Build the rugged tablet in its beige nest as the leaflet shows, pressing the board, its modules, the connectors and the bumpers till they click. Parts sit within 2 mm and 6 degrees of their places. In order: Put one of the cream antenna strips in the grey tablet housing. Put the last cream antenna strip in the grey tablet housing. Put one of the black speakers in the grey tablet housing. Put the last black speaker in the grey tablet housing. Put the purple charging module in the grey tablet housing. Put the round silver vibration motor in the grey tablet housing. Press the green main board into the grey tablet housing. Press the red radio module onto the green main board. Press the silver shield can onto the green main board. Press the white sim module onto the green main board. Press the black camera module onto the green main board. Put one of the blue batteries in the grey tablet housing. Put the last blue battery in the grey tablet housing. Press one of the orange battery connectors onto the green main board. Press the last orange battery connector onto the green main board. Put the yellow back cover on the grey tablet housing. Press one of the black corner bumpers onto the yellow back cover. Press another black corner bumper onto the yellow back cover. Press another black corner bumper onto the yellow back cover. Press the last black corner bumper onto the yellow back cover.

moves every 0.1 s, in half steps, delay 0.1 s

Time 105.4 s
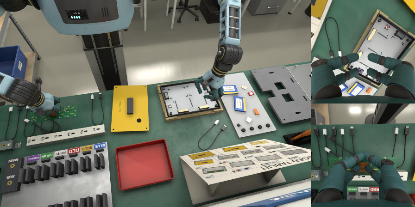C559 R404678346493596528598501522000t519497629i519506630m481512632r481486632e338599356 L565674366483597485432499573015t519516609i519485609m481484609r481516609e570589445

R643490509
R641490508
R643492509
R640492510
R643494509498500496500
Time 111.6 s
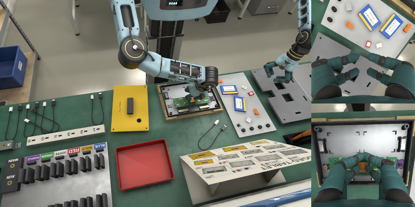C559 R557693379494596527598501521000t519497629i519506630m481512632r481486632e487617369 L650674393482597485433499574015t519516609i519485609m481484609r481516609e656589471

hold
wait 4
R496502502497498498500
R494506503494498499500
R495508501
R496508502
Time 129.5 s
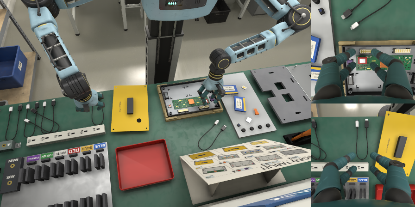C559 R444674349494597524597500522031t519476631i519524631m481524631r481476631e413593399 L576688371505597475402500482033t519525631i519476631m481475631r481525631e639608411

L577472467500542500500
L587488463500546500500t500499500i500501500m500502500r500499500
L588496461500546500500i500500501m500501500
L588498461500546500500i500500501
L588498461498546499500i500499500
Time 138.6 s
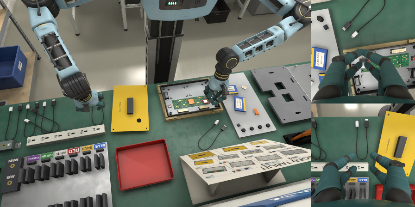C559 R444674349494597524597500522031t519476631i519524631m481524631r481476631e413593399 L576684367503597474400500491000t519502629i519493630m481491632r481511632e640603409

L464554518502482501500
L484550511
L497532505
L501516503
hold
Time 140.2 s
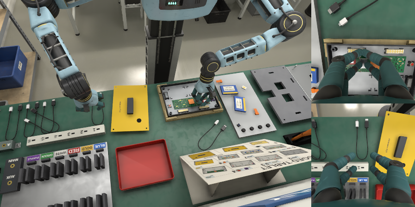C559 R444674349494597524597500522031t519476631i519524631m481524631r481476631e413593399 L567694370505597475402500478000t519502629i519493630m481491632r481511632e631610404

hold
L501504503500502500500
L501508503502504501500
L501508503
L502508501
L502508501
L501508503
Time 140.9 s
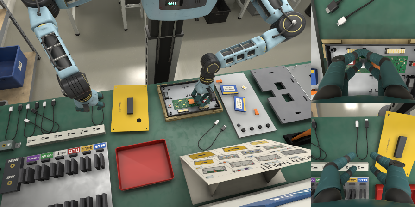C559 R444674348494597524597500522031t519476631i519524631m481524631r481476631e413593399 L567695370505597476402500479000t519502629i519493630m481491632r481511632e631611404

L501508503
L501508503
L501506503
L501506503
hold
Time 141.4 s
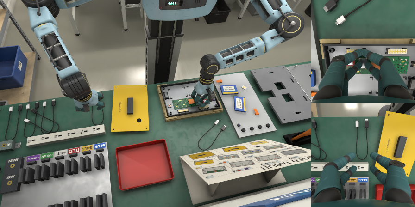C559 R444674349494597524597500522031t519476631i519524631m481524631r481476631e413593399 L567697370505597476402500480000t519502629i519493630m481491632r481511632e631611404

L502504501
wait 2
L502502501
L502498501t500473480i500540465
Lt500483488i500531477m500535474r500465475
Lt500502498i500508494m500511492r500488492
Lt500517501i500489500m500491499r500507499
Lt500517501i500485501m500488499r500511499
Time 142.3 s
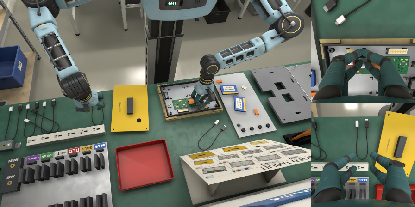C559 R444674348494597524597500522031t519476631i519524631m481524631r481476631e413593399 L567697370505597476402500480000t519504629i519494630m481491632r481511632e631612404

Lt500513502i500486502m500486500r500512500
Lm500492500r500507500
Lm500498501r500502501
L501498503
L501484503
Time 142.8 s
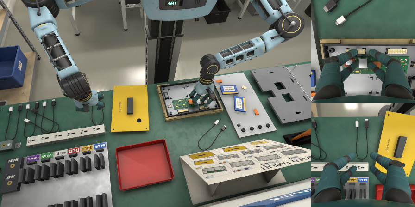C559 R444674349494597524598500522031t519476631i519524631m481524631r481476631e413593399 L567697370505597476402500480024t519521631i519480631m481478631r481521631e631611404

L502468504
L510444506500502500500
L523428511500508500500
L557438526500520500500
L592458540500532500500t500501500i500499500m500499499r500501499
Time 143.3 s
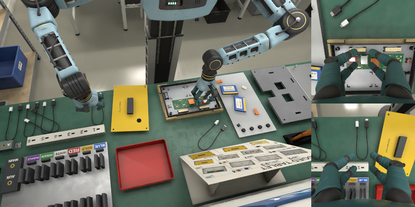C559 R444674348494597524597500522031t519476631i519524631m481524631r481476631e413593399 L568689371504597476402499481025t519521631i519480631m481479632r481521632e634608405

L619480554500540500500e595448607
L631492558498544499500t500501500i500498500r500501500e590448627
L631498561498546499500m500499500
L631498561500548500500
L631500561500548500500
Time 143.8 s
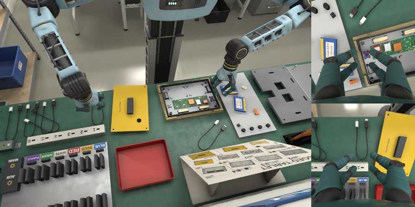C559 R444674349494597524598500522031t519476631i519524631m481524631r481476631e413593399 L591684380498597475400500509027t519522631i519478631m481478631r481522631e653597428

L631500561500546500500
L632500559498546499500
L629502557498546499500
L614516551498540499500
L594534541498534499500
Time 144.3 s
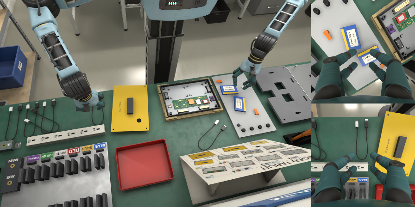C559 R444673349494597524598500522031t519476631i519524631m481524631r481476631e413593399 L619684393489597477409499542028t519522631i519477631m481478631r481522631e658591463

L561548526
L531550514501512498500
L510536506
hold
hold
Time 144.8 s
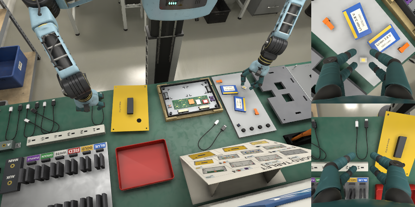C559 R444674348494597524597500522031t519476631i519524631m481524631r481476631e413593398 L631692398485597479417499555028t519522631i519477631m481478631r481522631e657591467

hold
L499500502
hold
hold
hold
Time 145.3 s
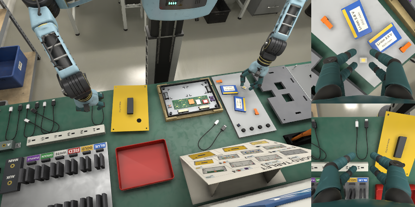C559 R444673349494597524597500522031t519476631i519524631m481524631r481476631e413593398 L631693398485597479417500555028t519522631i519477631m481478631r481522631e657591467

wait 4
L499500502
hold
hold
L498516503
L498530503
L499536502498498499500
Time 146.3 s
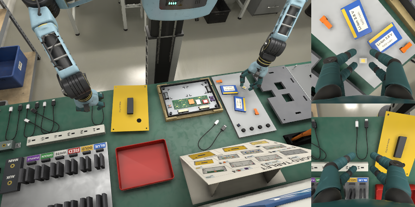C559 R444674349494597524597500522031t519476631i519524631m481524631r481476631e413593398 L631694398485597479417500555028t519522631i519477631m481478631r481522631e657591466

L499534502
L499526502
L499516502500500500500
L499508502
hold
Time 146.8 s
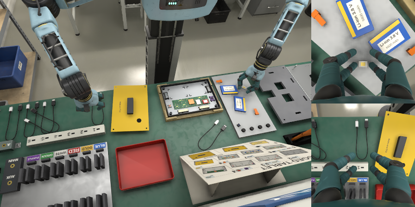C559 R444674349494597524597500522031t519476631i519524631m481524631r481476631e413593398 L631700398486597478416500555028t519522631i519477631m481478631r481522631e658593461

hold
Lt500495500i500504500m500504500r500494500
hold
Lt500495500i500504500m500504500r500494500
Lt500495500i500504500m500504500r500494500
Lt500495500i500504500m500504500r500494500
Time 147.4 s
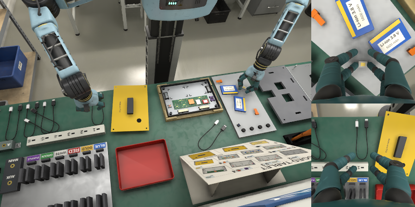C559 R444674349494597524597500522031t519476631i519524631m481524631r481476631e413593398 L631701398486597478416500555020t519517631i519481631m481482631r481517631e658593460

Lt500495500i500504500m500504500r500494500
Lt500495500i500504500m500505500r500499499
Lt500495500i500504500m500505500
Lt500495500i500504500m500505500
Lt500495500i500504500m500505500r500501500
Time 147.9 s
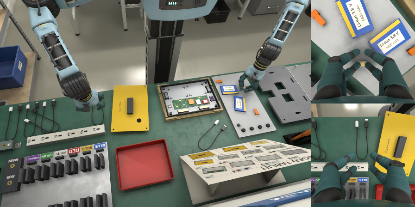C559 R444674349494597524597500522031t519476631i519524631m481524631r481476631e413593398 L631700398486597478416500555007t519510631i519486631m481487631r481513631e658593461

Lt500496500i500504500m500505500
Li500504500m500505500
Li500504500m500499500
Li500505500m500499500
Li500501500m500502500r500499500
Lt500491495i500512494m500514494r500488495
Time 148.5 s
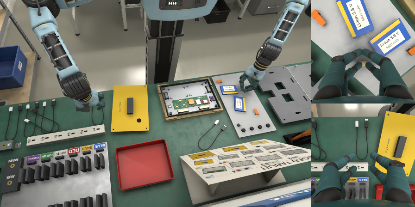C559 R444674349494597524597500522031t519476631i519524631m481524631r481476631e413593398 L631700398486597478416500555000t519505632i519492632m481490631r481513631e658593461

Lt500480488i500527482m500529483r500472485
Lt500472480i500539468m500541467r500459470
Lt500471478i500540464m500543463r500457466
L501498503i500540465
L501490503
L499476502
L499462502
L498456503
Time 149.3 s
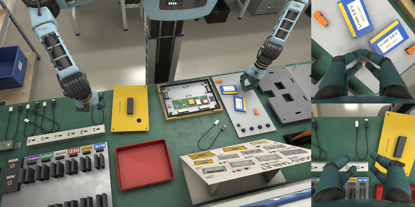C559 R444674349494597524597500522031t519476631i519524631m481524631r481476631e413593398 L631698398486597478416500555000t519502629i519493630m481491631r481513631e658593462

L499458502
L499468502
L499480502
hold
hold
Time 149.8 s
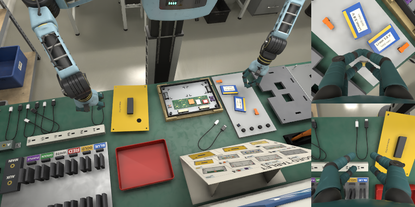C559 R444674349494597524597500522031t519476631i519524631m481524631r481476631e413593398 L631691398486597478416500555000t519502629i519493630m481491631r481513631e657591468

hold
L499484502
L494470499500502500500
L474460494500508500500
L449460484500514500500
L416472474499522502500
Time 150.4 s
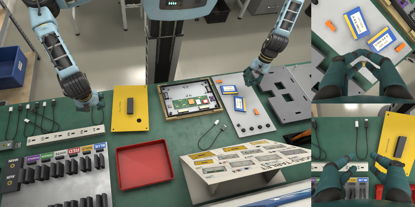C559 R444673349494597524597500522031t519476631i519524631m481524631r481476631e413593398 L629687398486597479417500556000t519502629i519493630m481491631r481513631e657590470

L393486465499528502500
L377496461499532502500
L372498458499534502500
L369498458499534502500
L368498460499534502500
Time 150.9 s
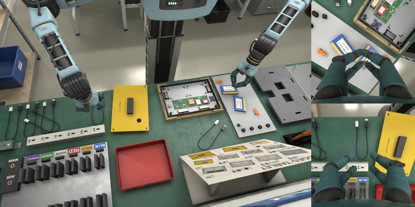C559 R444674348494597524597500522031t519476631i519524631m481524631r481476631e413593398 L608684390482597482430500571000t519502629i519493630m481491631r481513631e658593454

L368496460499536502500
L368498460499536502500
L369498458499536502500
L368498460499534502500e430518371
L369496458499534502500e420516379
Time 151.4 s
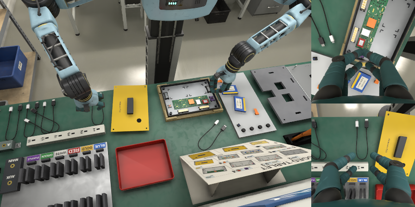C559 R444674349494597524597500522031t519476631i519524631m481524631r481476631e413593399 L580684381477597487450500587000t519502629i519493630m481491631r481513631e651599426

L369498458499534502500
L371498459499534502500
L377504461499532502500
L400524469499526502500
L430546477497518501500
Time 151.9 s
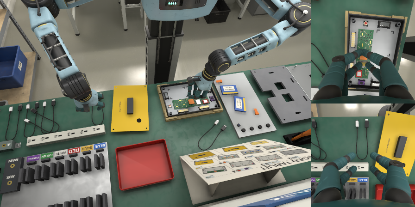C559 R444674348494597524597500522031t519476631i519524631m481524631r481476631e413593399 L552684372475597494473499596000t519502629i519493630m481491631r481513631e633603403

L463556488497510501500
L487550495
L500534500
hold
L503506502499500502500
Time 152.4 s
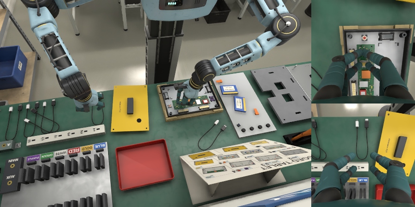C559 R444674349494597524597500522031t519476631i519524631m481524631r481476631e413593399 L543693369474596495481500598000t519502629i519493630m481491631r481513631e622609397

hold
L503500502
hold
hold
hold
L502500504
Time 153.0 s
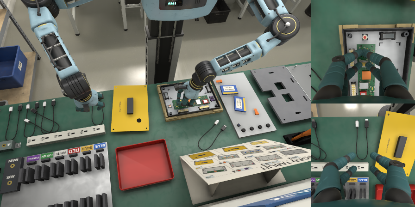C559 R444674349494597524597500522031t519476631i519524631m481524631r481476631e413593399 L543694369473596495481500598000t519502629i519493630m481491631r481513631e623609398

hold
hold
hold
L503498502
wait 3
L501502503500496500500
L502506501500494500500
L502508501500494500500
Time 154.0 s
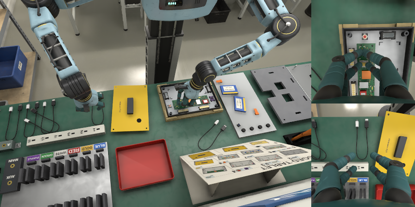C559 R444674348494597524597500522031t519476631i519524631m481524631r481476631e413593399 L544694369473596495481500598000t519502629i519493630m481491631r481513631e623609398

L502508501
L502508501
L501508503
L502508504
L502508504
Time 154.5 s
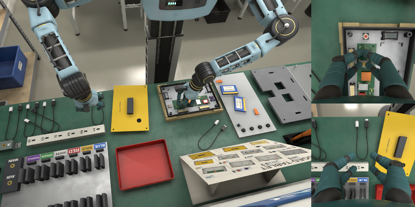C559 R444674348494597524597500522031t519476631i519524631m481524631r481476631e413593399 L544696369474596495478500598000t519502629i519493630m481491631r481513631e622611398

L502508501
L501506503
hold
hold
L502500504
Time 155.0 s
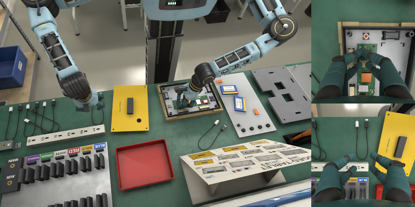C559 R444674349494597524597500522031t519476631i519524631m481524631r481476631e413593399 L544697369474596494478500598000t519502629i519493630m481491631r481513631e622611398

L502498504t500473480
Lt500482488i500530478m500533476r500466478
Lt500502498i500507494m500510493r500488494
Lt500517501i500487500m500490499r500506499
Lt500518502i500485501m500486500r500509500
Lt500514502m500485501r500511501
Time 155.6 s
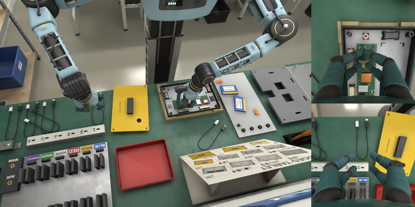C559 R444674348494597524597500522031t519476631i519524631m481524631r481476631e413593399 L544697369474596494478500598000t519508629i519493629m481490630r481513630e622611398

Lm500492501r500507501
Lm500498500r500502500
L501498503
L501490503m500501500
L501480503
L502468501
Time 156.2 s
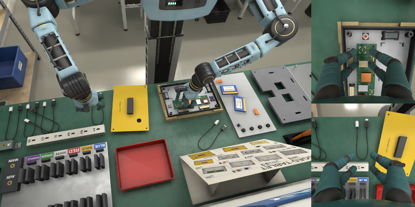C559 R444674348494597524597500522031t519476631i519524631m481524631r481476631e413593399 L544697369474596494478500598026t519522631i519479631m481478631r481522631e622611398

L502464501
L502472501
hold
hold
L501498503
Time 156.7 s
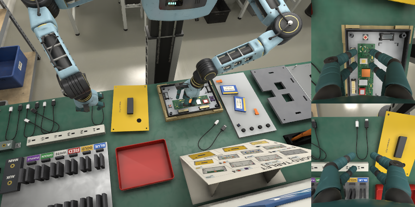C559 R444674349494597524597500522031t519476631i519524631m481524631r481476631e413593399 L544691369474596494478500598026t519522631i519479631m481478631r481522631e624608398

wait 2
Lt500502501i500497501m500498501r500502501
Lt500513503i500487503m500487503r500513503
Lt500528503i500471503m500472503r500529503
Lt500536500i500462500m500462500r500538500
Lt500531497i500466497m500467497r500533497
Lr500521497
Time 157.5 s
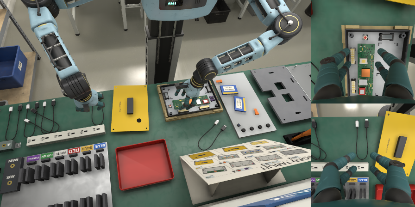C559 R444674349494597524597500522031t519476631i519524631m481524631r481476631e413593399 L544691369474596494478500598076t519547635i519455634m481455635r481545634e624608398

Lt500508498
hold
Li500499500
L503488502500498500500t500498500i500504501m500504501r500496501
L506470501500496500500t500494502i500511503m500510503r500490503
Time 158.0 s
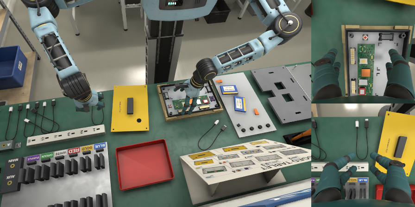C559 R444674349494597524597500522031t519476631i519524631m481524631r481476631e413593399 L544691369474596494478500598112t519566631i519434631m481435631r481566631e624608398

L519458495500486500500t500496500i500505500m500505500r500495500
L543460486500468500500t500497499i500503499m500503499
L567470477500450500500t500491498i500508498m500508498r500493498
L582484471500440500500t500490499i500510499m500510499r500491499
L588492468500434500500t500488500i500511500m500511500r500490500
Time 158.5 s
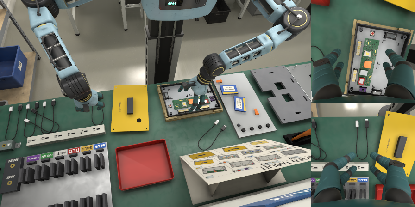C559 R444674349494597524597500522031t519476631i519524631m481524631r481476631e413593399 L551684366475596489459500591095t519556631i519445631m481445631r481557632e629605400

L591498467500432500500t500488496i500511496m500511496r500489500
L591500467501430498500t500487489i500512490m500512489r500489494e537488531
L591500467501430498500t500483484i500515485m500515485r500490490e533492531
L591498467499432497500t500485485i500515484m500515484r500484483e529492529
L591500467498432499500t500489488i500512487m500512487r500486484
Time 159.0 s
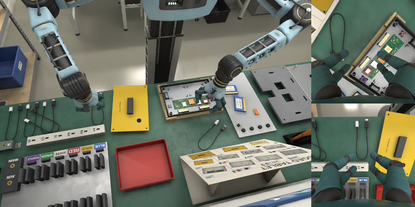C559 R444674349494597524598500522031t519476631i519524631m481524631r481476631e413593399 L570684358484596479420499560053t518533618i519464621m481464620r481540625e639603408

L592498466498432499500t500492493i500509491m500509491r500488488
L592500466500430500500t500492497i500509495m500508495r500491492
L592500466501430498500i500509498m500510498r500492496
L590500465500432500500t500495500i500508499m500503499r500491498
L591500467501432498500t500496500m500505500r500493499
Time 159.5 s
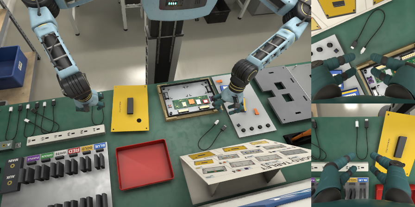C559 R444674349494597524598500522031t519476631i519524631m481524631r481476631e413593399 L588684351494596474402499518027t519521609i519478610m481478610r481524610e644603414

L589498466500432500500t500494497i500507496m500507496r500496496
L590502465498430499500t500499500i500501500m500503500r500498500
L590510465499430497500r500499500
L581530469499438497500
L563556476501452498500
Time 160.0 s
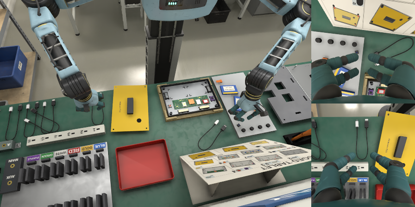C559 R444674349494597524597500522031t519476631i519524631m481524631r481476631e413593399 L609685343509597476407499463017t519517609i519483609m481483609r481518609e645603415

L540572487500470500500
L522570494498484499500
L507554500
hold
hold
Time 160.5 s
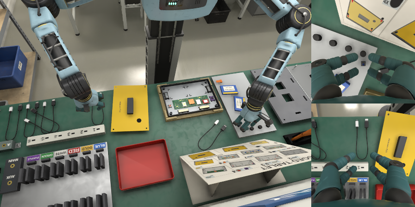C559 R444674348494597524597500522031t519476631i519524631m481524631r481476631e413593399 L616698340514597478415500447018t519517609i519483609m481483609r481517609e641609413

hold
hold
L501500503
hold
L501500503
hold
L499500502
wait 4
